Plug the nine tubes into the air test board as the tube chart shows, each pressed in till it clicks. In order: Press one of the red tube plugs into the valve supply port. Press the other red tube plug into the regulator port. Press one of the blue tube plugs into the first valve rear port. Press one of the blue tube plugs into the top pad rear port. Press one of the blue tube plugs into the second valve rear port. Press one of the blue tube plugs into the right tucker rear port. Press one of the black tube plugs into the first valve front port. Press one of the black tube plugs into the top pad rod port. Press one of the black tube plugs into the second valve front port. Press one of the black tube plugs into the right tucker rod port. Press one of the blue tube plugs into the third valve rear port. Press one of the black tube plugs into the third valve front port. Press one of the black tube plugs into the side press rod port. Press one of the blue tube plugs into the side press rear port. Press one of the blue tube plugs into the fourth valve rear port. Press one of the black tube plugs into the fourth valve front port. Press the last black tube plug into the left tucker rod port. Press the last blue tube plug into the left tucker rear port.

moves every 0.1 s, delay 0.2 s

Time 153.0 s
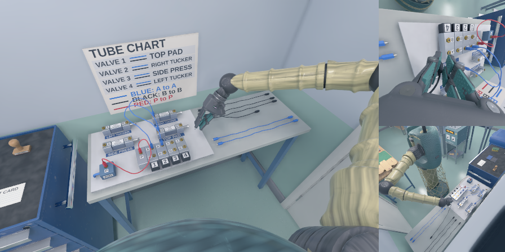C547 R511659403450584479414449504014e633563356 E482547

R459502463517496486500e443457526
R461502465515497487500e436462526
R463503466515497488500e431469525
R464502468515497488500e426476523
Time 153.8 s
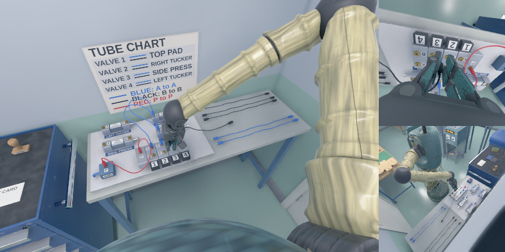C547 R476658370486596523404492474014e577532376 E482547

R478508500506496499500
R484507504504497501500
R490504505503497501500
R494502503
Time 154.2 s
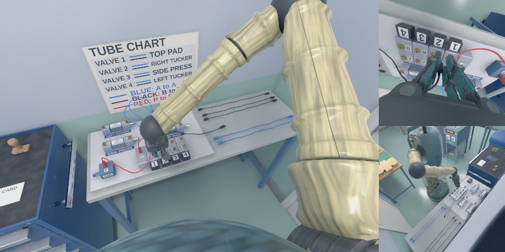C547 R466661367489594533405500468014e562532378 E482547

R496501501501499501500
hold
hold
hold
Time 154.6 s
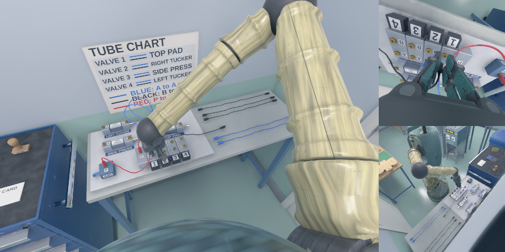C547 R462662369487593535406500466014e559534379 E482547

hold
hold
R498507498e497508503
R496514497e492514505
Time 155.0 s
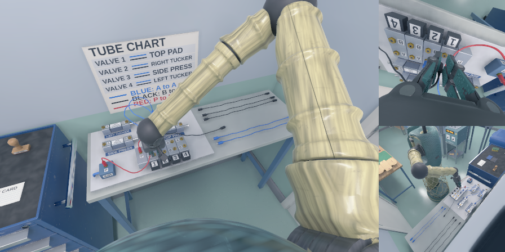C547 R462662369487593535406500466014e559534379 E482547

R496516498e491514505
R497513499e494511504
R499511499
R500510500
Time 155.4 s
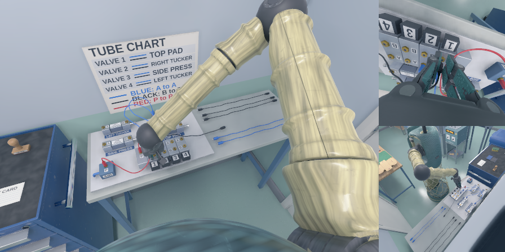C547 R461669368487593535406500466014e556539381 E482547

R500512500
R500514500
R501512500
hold
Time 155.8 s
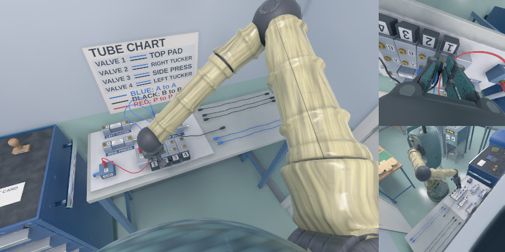C547 R460672368486592537406500466014e555542382 E482547

hold
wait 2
R501505499
R501502499497500498514
hold
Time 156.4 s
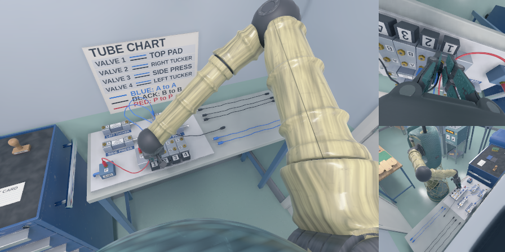C547 R460672368486592537406500466014e555542382 E482547

R500500500
hold
R500497499
R502488494
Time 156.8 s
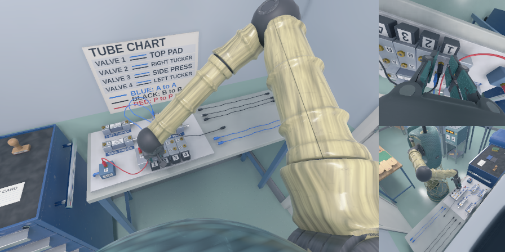C547 R461672368487593535406500466028e554542381 E482547

R505476488
R511464483498498498500e515470489
R516458485494495494500e520462485
R522469497489490488500e519463484
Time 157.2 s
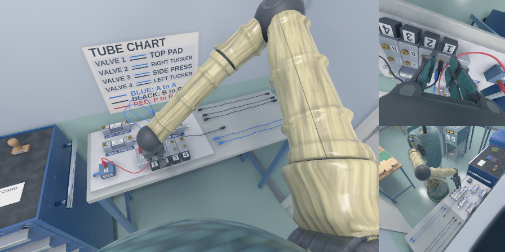C547 R463665364488593535406500465028e558534379 E482547

R526483510485487483500e516475488
R526490516483485482500e514489493
R526491517482484481500e510497498
R527491517483485481500e504503501
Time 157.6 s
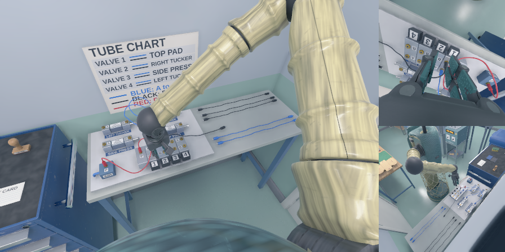C547 R473653365502598518414511450028e566522374 E482547

R526491517483485481500e499506503
R526492517483484481500e493507504
R528493519483484480500e488507505
R531497522485483480500e484508505
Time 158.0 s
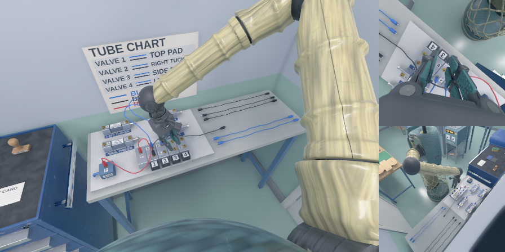C547 R483650371523597499429516431028e567524374 E482547

R534502526487482480500e482510506
R536509532489480480500e480513507
R539516537492478481500e478514507
R541523540494476482500e479513506
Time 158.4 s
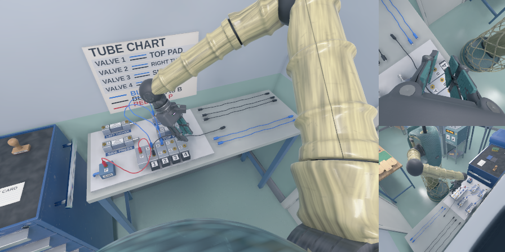C547 R496649381551585488454516413028e563527376 E482547

R541526541496475483500e480514506
R541528541497475483500e481516506
R540527542498475484500e482517506
R539527540497476485500e484516505
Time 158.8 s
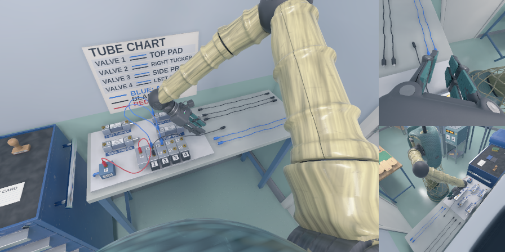C547 R514657397574568502490513401028e555533379 E482547

R535525537498478486500e486516505
R530521531498481488500e489515504
R523516525499485491500e492511503
R517512518499489493500e494509502
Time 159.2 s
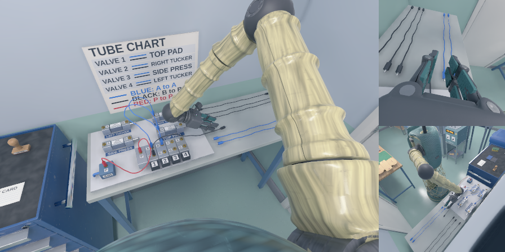C547 R530669414582551525525507404028e549540381 E482547

R513509513499491495500e497508502
R509506510500494497500
R506504507500496498500
hold
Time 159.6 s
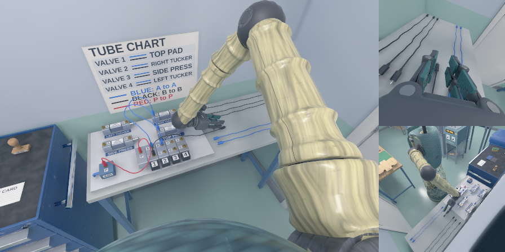C547 R538674423582542538542501409028e546544382 E482547

hold
hold
R506509502500498500500
R511518505500497500500
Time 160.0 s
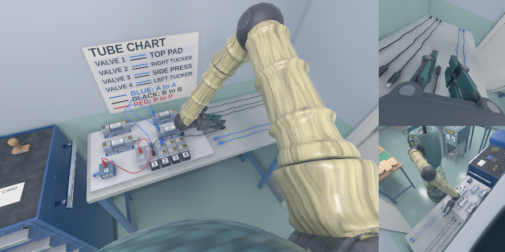C547 R540676425581541541545500411028e546545382 E482547

R511520505500498500500
R508516504e503513503
R505513501500499500500e502511502
R502511500e501510502
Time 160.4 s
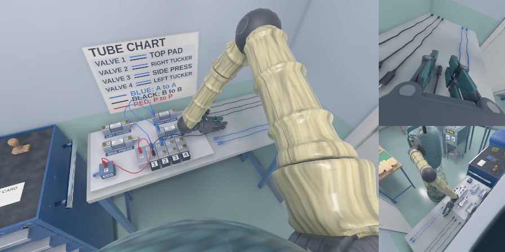C547 R543682426580541544548500412028e546550383 E482547

hold
R500502500
hold
R500502500500500500472
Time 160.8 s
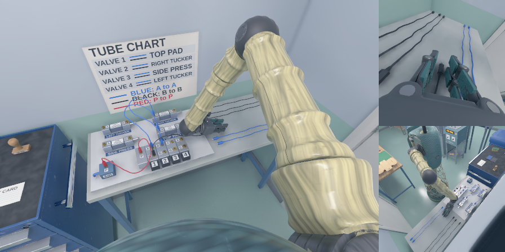C547 R544686427580541544548500412027e546553384 E482547

hold
hold
hold
hold
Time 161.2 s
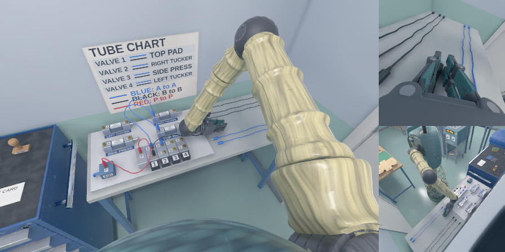C547 R544686427580540544548500413014e546553384 E482547

hold
R500488499499501501500
R497474499500502503500e511476495
R486463500502507510500e521468493
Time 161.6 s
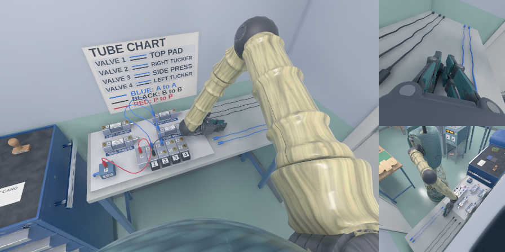C547 R544686427580540544548500412014e546553384 E482547

R477460500502512517500e528467491
R470461501503515521500e531469490
R467464501503517523500e533475490
R466464501503518524500e534479490
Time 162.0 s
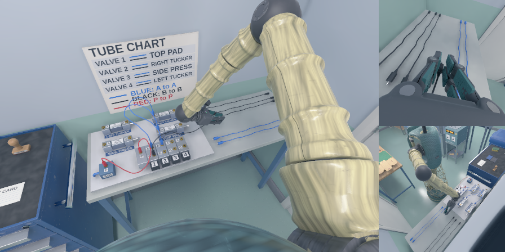C547 R537670427576554536536510407014e554540381 E482547

R466465501503517525500e534483490
R466465501503516525500e534486490
R467466501502515525500e535490490
R467469502500511525500e537495490
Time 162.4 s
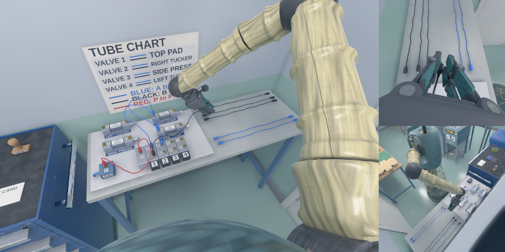C547 R521653427557580520502523403014e572530376 E482547

R468473502498506526500e539500490
R472479501496499526500e542506490
R476485500495493525500e543513491
R480491500494487524500e542520493
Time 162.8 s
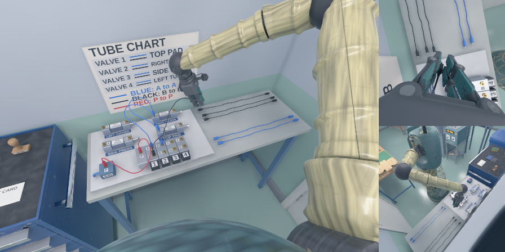C547 R509642428531594514485519403014e583528373 E482547

R483496499494483523500e540525494
R485499499494481522500e538530494
R485500499494480522500
R485502499494480522500
